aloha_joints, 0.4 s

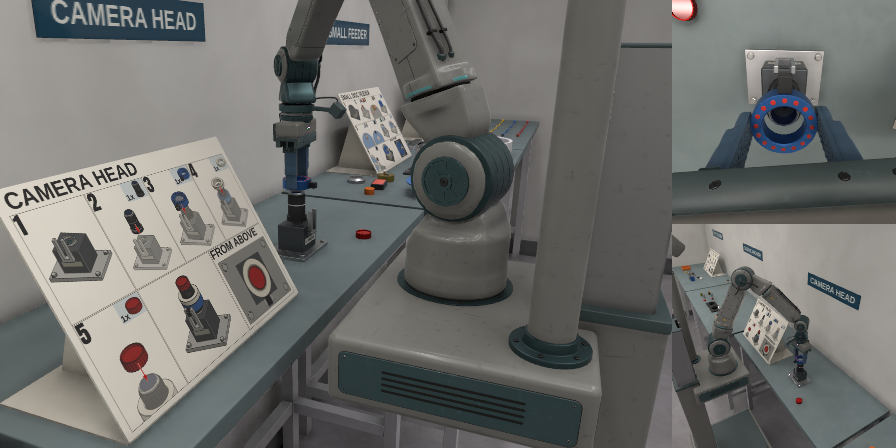R joints 13 21 -24 115 12 47 130, 428 -239 153, 1 0 -100, -10 99 0, 57. Torso joints 555. Base. Camera -62 771 409, 35 -89 -30, -93 -37 1
[0.221, 0.360, -0.424, 2.005, 0.206, 0.812, 2.275, 0.51, 0.555, 0.000, 0.000, 0.000]

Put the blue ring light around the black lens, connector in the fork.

[0.230, 0.381, -0.417, 2.020, 0.221, 0.778, 2.260, 0.42, 0.555, 0.000, 0.000, 0.000]
